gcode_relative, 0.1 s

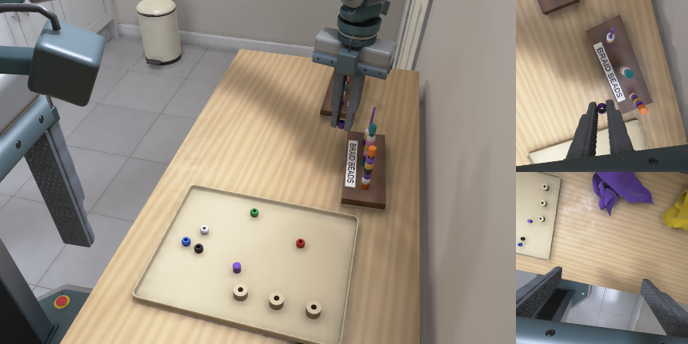R 479 -312 369, 0 0 -100, 0 -100 0, 128. L 698 263 148, -1 -1 -100, 96 -28 -1, 15. Base. Camera 669 -450 655, -13 72 -68, 98 18 0

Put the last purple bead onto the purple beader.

T2 G91 G1 X12.8 Y21.3 Z1.6 A-0.1 B0.3 C0.3 S0.0
